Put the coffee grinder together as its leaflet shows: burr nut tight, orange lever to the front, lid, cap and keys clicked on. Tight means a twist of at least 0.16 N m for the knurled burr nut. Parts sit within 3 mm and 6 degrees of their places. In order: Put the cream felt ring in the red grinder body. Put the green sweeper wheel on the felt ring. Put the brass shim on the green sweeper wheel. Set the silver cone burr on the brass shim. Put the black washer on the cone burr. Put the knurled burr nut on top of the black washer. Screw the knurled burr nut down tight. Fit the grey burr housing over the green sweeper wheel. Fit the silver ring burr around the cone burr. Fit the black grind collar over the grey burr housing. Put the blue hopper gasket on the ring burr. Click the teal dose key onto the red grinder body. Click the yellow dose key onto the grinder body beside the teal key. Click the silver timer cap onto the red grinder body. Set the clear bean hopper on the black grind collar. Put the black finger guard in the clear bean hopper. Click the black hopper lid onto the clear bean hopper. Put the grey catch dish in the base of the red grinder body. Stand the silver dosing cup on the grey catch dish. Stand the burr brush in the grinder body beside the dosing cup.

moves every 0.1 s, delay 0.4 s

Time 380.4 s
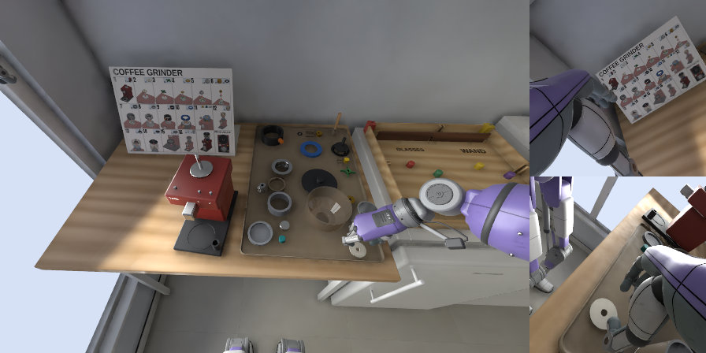C551 R563639301500600500400500494026t516518608i516576609m506543573r490540565e620555251 L390546322500600508498508400096t515512623i521394624m504394625r487393622e374525225 E501551

R500513500
R500516500
R501516500
R501513500
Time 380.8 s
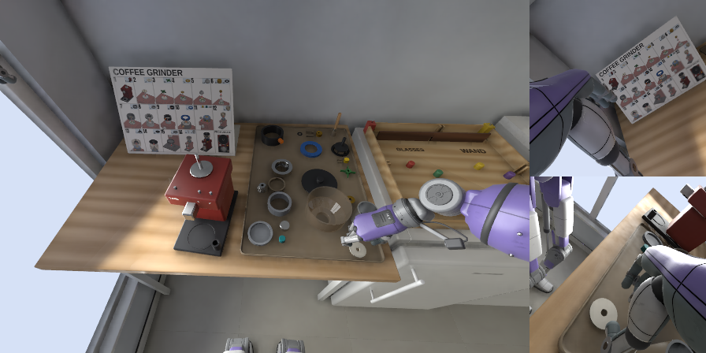C551 R563640301500600500400500494032t516514608i516579609m506543574r490540566e620555251 L390546322500600508498508400096t515512623i521394624m504394625r487393622e374525225 E501551

R501510499
R500506499
hold
hold
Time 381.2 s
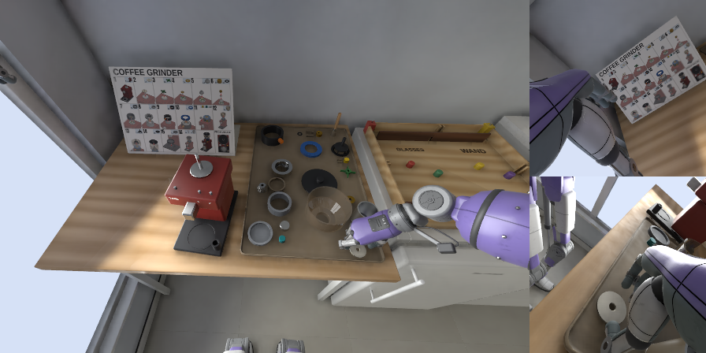C551 R563646301500600500400500494032t516514608i516579609m506543574r490540566e618558252 L390546322500600508498508400096t515512623i521394624m504394625r487393622e374525225 E501551

Rt501506498i501494499
Rt501511498i501489499
Rt501511499i501489500
Rt501508500i501495500
Rt500500499i500498499
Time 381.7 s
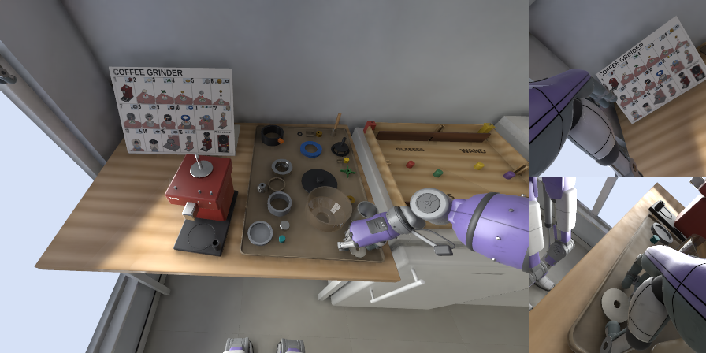C551 R563648301500600500400500494031t516514608i516579609m506543574r490540566e618560253 L389546322500600508498508400096t515512623i521394624m504394625r487393622e374525225 E501551

Rt500502498i501496497m500500497r500500497
hold
Rt500504499i501496499m500500497r500500497
Rt500504499i500495499m500500497r500500497
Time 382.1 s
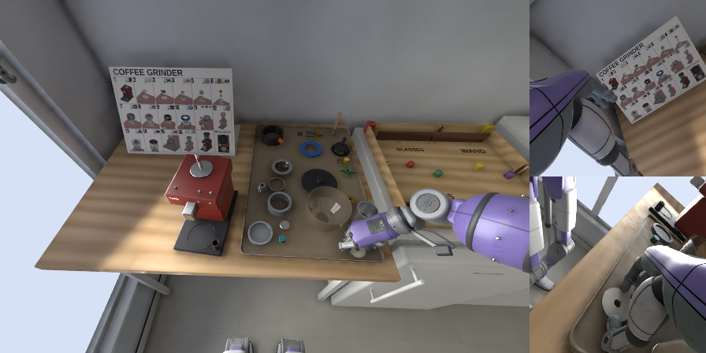C551 R563648301500600500400500494022t516520608i517572609m506543574r490540566e618560253 L390546322500600508498508400096t515512623i521394624m504394625r487393622e374525225 E501551

R500501500
Rm500500497r500500497
R500495500 L500499500
R499487501m500500497r500501497
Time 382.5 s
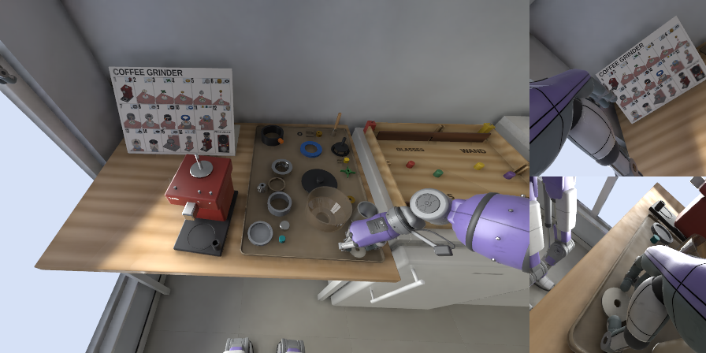C551 R563648301500600500400500494023t517520607i517572607m506544571r490540563e618560253 L390546322500600508498508400096t515512623i521394624m504394625r487393622e374525225 E501551

R499474501500501500500
R498461501500503500500m500500497r500501498
R493453501500506500500
R484451502500510500500m500501498r500501499
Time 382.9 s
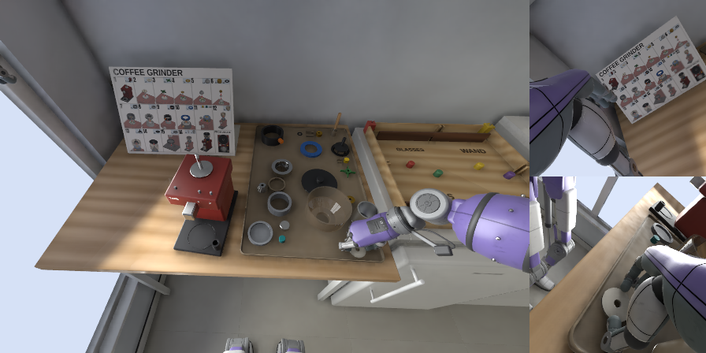C551 R563647301500600500400500494023t517520607i517572608m506544567r490540559e618558252 L389546322500600508498508400096t515512623i521394624m504394625r487393622e374525225 E501551

R474457504500512501500
R465463505500513501500
R458469506499513501500t500505498m500501499r500501499
R454470506499513500500
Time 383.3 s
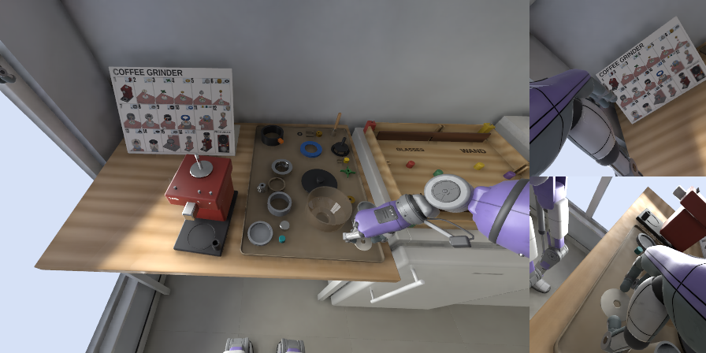C551 R562632302501600501400501499023t517520607i517572608m506544564r490541557e621552249 L389546322500600508498508400096t515512623i521394624m504394625r487393622e374525225 E501551

R453472507500513500500e490506526
R452473509500512501500
R454476509500512501500
R451477509500513501500
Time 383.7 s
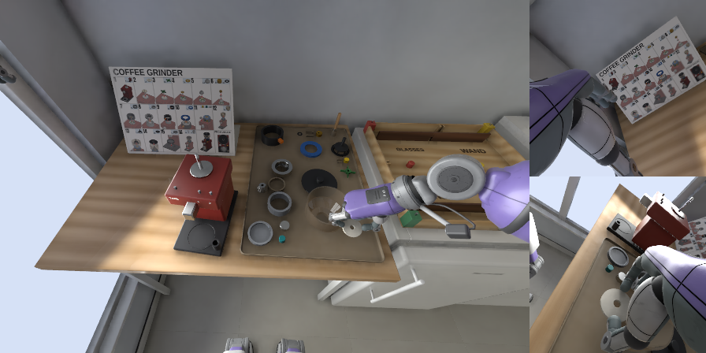C551 R548616303500600500401500517023t517520607i517572608m506545563r490542556e622549251 L389546322500600508498508400096t515512623i521394624m504394625r487393622e374525226 E501551

R451479511500513500500
R450480514500512500500
R450481517500512501500
R452483519500513501500
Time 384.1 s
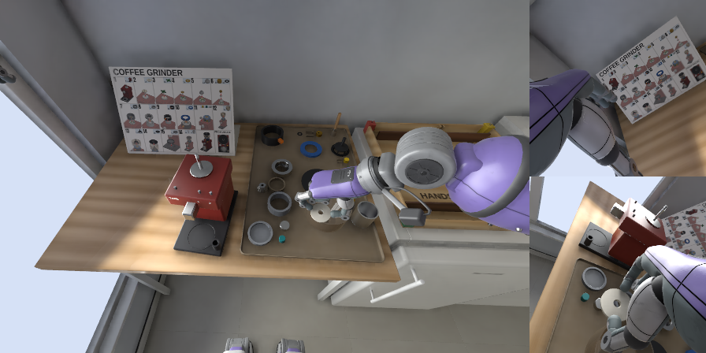C551 R526603307500600501407500537023t517520607i517572608m506545563r490543556e613555268 L390546322500600508498508400096t515512623i521394624m504394625r487393622e374525225 E501551

R454485521500513500500
R453486523500512500500e450498535
R453487524501512500500
R453487525501512500500
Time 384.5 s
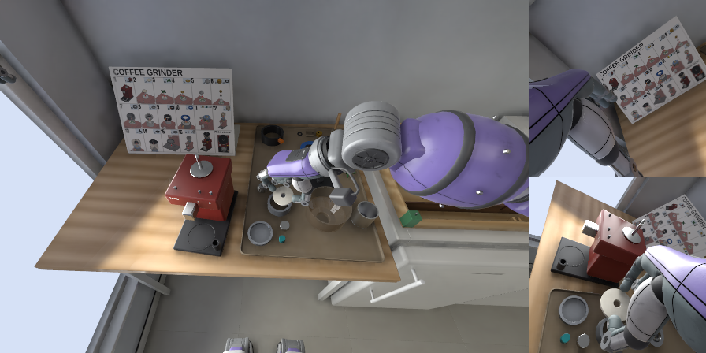C551 R507596312500600500414500551023t517520607i517572608m506545563r490543556e600559282 L390546322500600508498508400096t515512623i521394624m504394625r487393622e374525225 E501551

R454489524501512500500
R454489524501512501500
R456491524501512501500
R459495524500512500500
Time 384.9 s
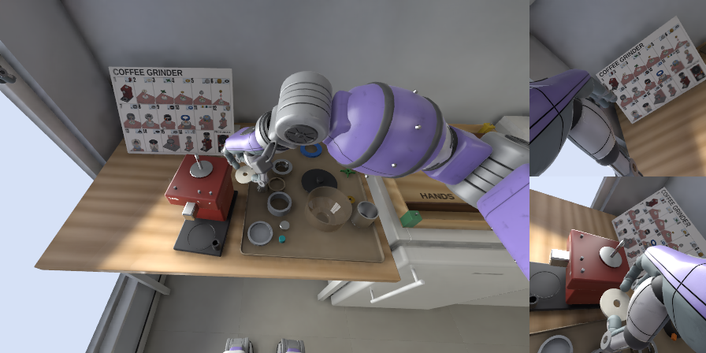C551 R485589323500600500426500567023t517520607i517572608m506545563r490543556e573558299 L390546322500600508498508400096t515512623i521394624m504394625r487393622e374525225 E501551

R470503518500509500500
R484512510501505500500
R497514504501502501500
R501509502501501501500e503502499
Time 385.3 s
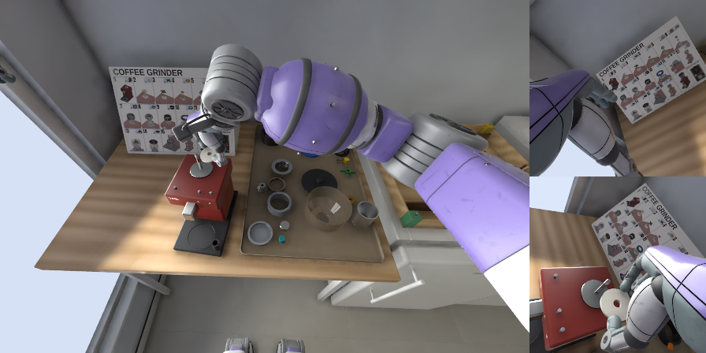C551 R468585332500600500438500578023t517520607i517572608m506545563r490543556e556556304 L390546322500600508498508400096t515512623i521394624m504394625r487393622e374525225 E501551

R501503501
hold
hold
hold
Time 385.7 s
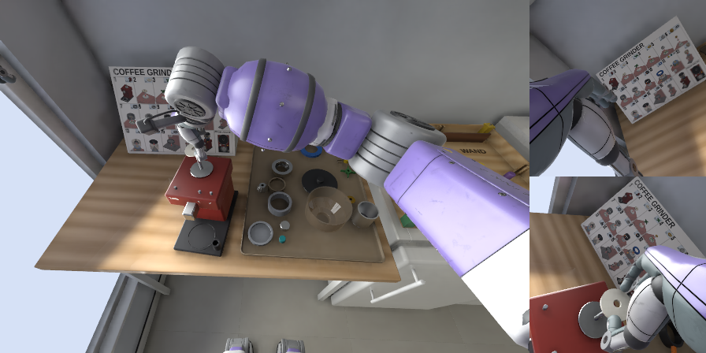C551 R459589337500600500445500584023t517520607i516572608m506545563r490543556e546556304 L390546322500600508498508400096t515512623i521394624m504394625r487393622e374525225 E501551

R501500500
hold
hold
R500502500t499504499i501494498
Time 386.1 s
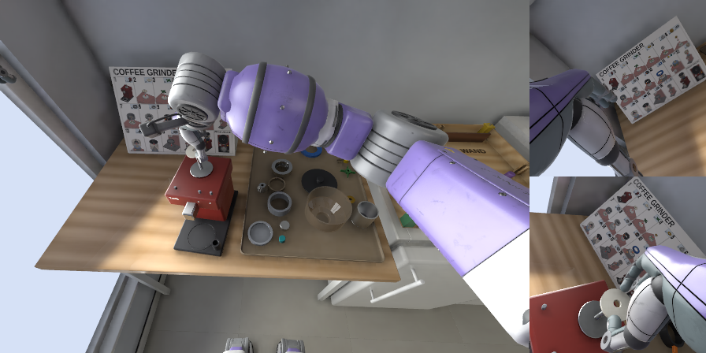C551 R459589338500600500445500584023t517520607i516572608m506545563r490543556e547556304 L389546322500600508498508400096t515512623i521394624m504394625r487393622e374525225 E501551

hold
hold
hold
R500500500499500501500
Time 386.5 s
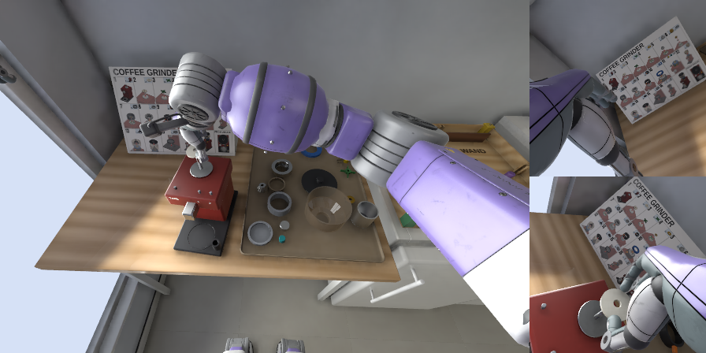C551 R460589338500600500445499584023t517520607i517572608m506545563r490543556e547556304 L389546322500600508498508400096t515512623i521394624m504394625r487393622e374525225 E501551

R501501500498500504500
R501502500497500506500
R501502500496500506500
R501502501496500506500
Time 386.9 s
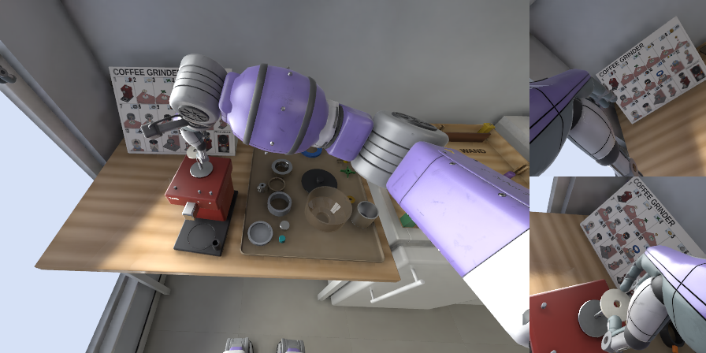C551 R460590338500600500445500584023t516520607i517572608m506545563r490543556e547556304 L389546322500600508498508400096t515512623i521394624m504394625r487393622e374525225 E501551

R500502501496500506500
R500501500496500506500
R500501500497500506500
R500502501497500505500
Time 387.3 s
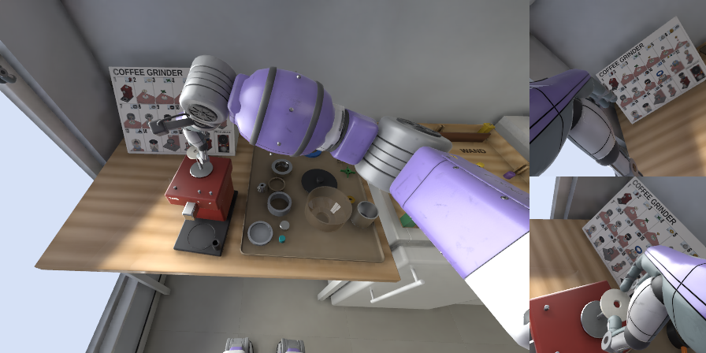C551 R460590338492600495445499584023t516520607i517572608m506545563r490543556e550559303 L389546322500600508498508400096t515512623i521394624m504394625r487393622e374525225 E501551

R500504500
R500506500
R501507500
R501506500
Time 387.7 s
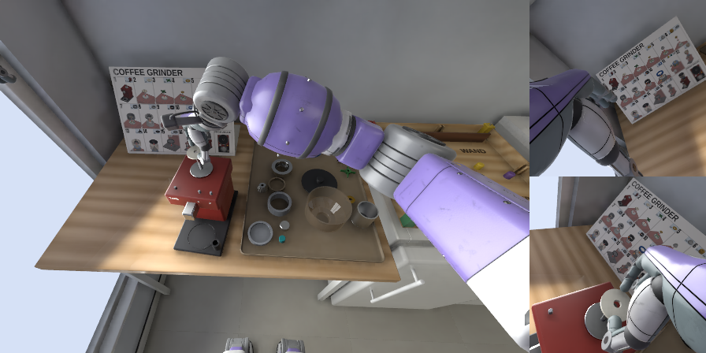C551 R459591338483598490445499584023t516520607i517572608m506545563r490543556e552562302 L389546322500600508498508400096t515512623i521394624m504394625r487393622e374525225 E501551

R500506500
R499506500
R499505500
R500504501
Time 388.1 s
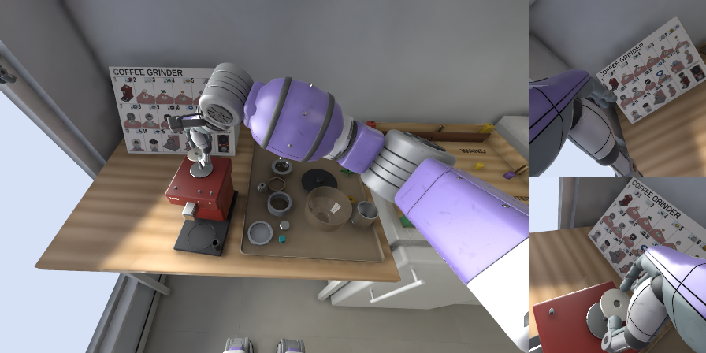C551 R459593338482598489445499584023t516520607i517572608m506545563r490543556e553563302 L389546322500600508498508400096t515512623i521394624m504394625r487393622e374525225 E501551

R500505501
R500506500
R500506500
R500506500
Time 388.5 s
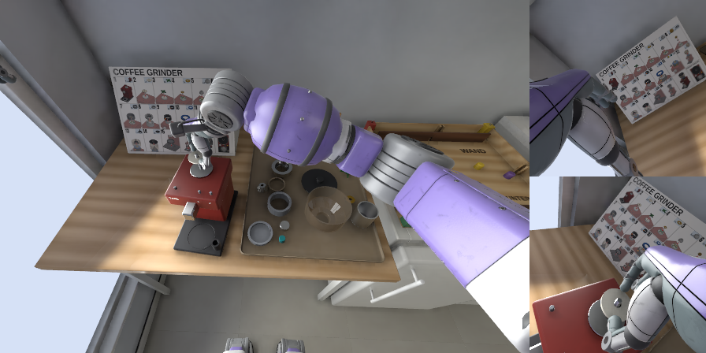C551 R459595338482598489445499584023t516520607i517572608m506545563r490543556e552565301 L389546322500600508498508400096t515512623i521394624m504394625r487393622e374525225 E501551

R500506500
R500506500
R500506501
R500505501
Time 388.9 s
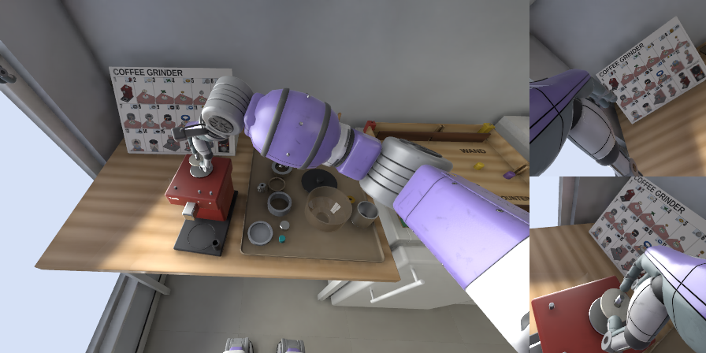C551 R459597338482598489445499584023t516520607i517572608m506545563r490543556e553565301 L389546322500600508498508400096t515512623i521394624m504394625r487393622e374525225 E501551

R500505501
R500506500
R500506500
R501505500
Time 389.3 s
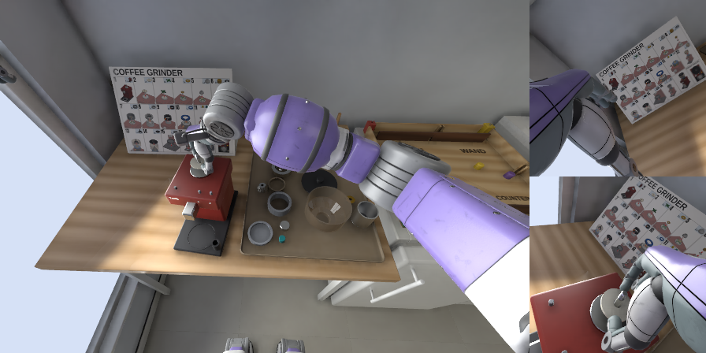C551 R459600338482598489445499584023t516520607i517572608m506545563r490543556e552567300 L390546322500600508498508400096t515512623i521394624m504394625r487393622e374525225 E501551

R501505500
R501505500
R501506500
R501504500
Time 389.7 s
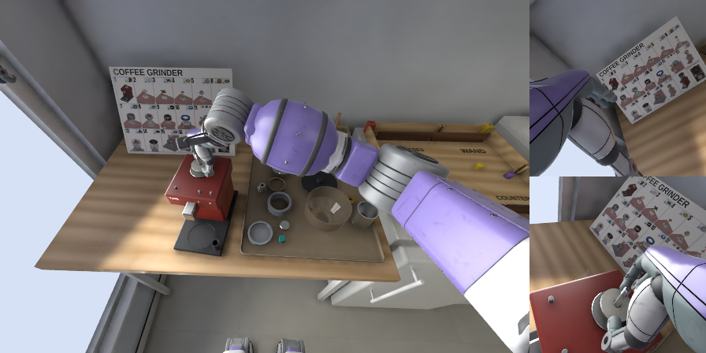C551 R459602338482598489445499584024t516520607i517572608m506545563r490543556e552568299 L389546322500600508498508400096t515512623i521394624m504394625r487393622e374525225 E501551

R501503500
hold
hold
Rt500502499i500497499
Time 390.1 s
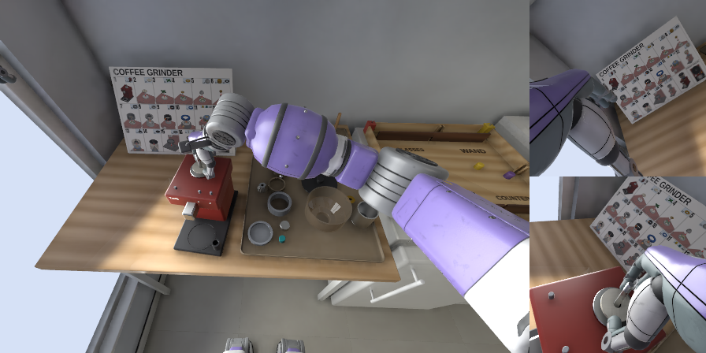C551 R459604338482598489445499584024t516520607i517572608m506545563r490543556e553569299 L390546322500600508498508400096t515512623i521394624m504394625r487393622e374525225 E501551

R500501500t500500501i500499500
Rt500499500i500501500
Rt500498500i500502500
Rt499497500i500503500
Rt499497500i500503500
Rt499494502i499505501m500499504r500499504
R500498499m500498507r500498506
R500492499t499495503i499503501m500498507r500497507
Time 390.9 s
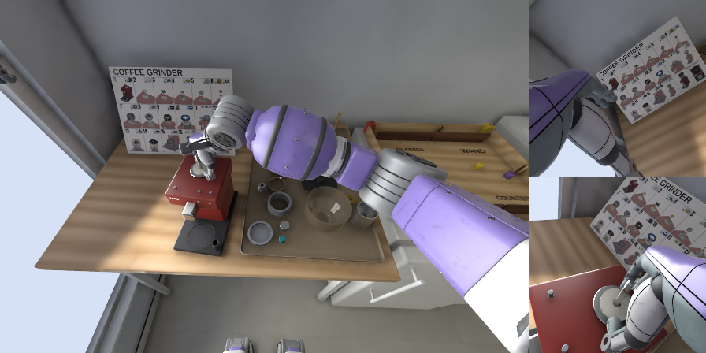C551 R459605338482598489445499584027t516518607i517575608m506545563r490543556e553569299 L390546322500600508498508400096t515512623i521394624m504394625r487393622e374525225 E501551

R500483500t500498501m500499507r500499505
R504469501501500500500t500501499m500500505r500500504e504483508
R512463502501500499500t501504497i501497498r500500503
R527474507501500497500t502509497i501495498
R540493512501500497500t501506498i501495499
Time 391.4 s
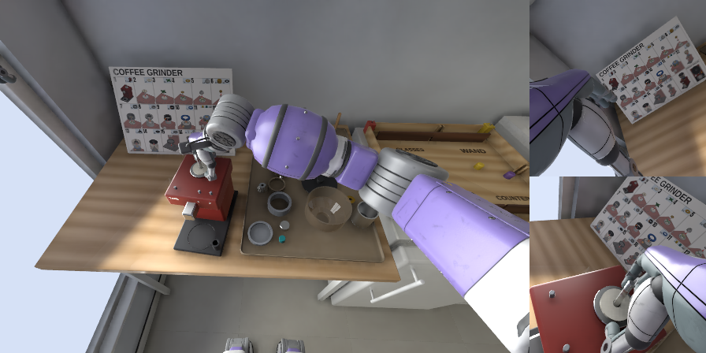C551 R460603338482598489445499584034t515512610i516579609m506543570r490540563e553568299 L390546322500600508498508400096t515512623i521394624m504394625r487393622e374525225 E501551

R547509514501500498500t500504499i500495500
R550516514501500498500t500503500i500495501
R548518514501500498500
R547518514501501498500t500503500e534501487
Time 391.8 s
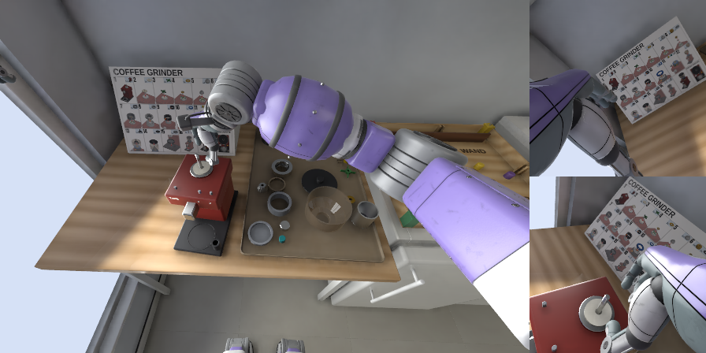C551 R465591339484598491445499584028t516516607i516576607m506543574r490540566e557562302 L390546322500600508498508400096t515512623i521394624m504394625r487393622e374525225 E501551

R546519514501501498500t500502500
R546520514501500498500t500502500
R547520514501500498500i500497499r500500499
R549520514501500497500i500499500r500501500
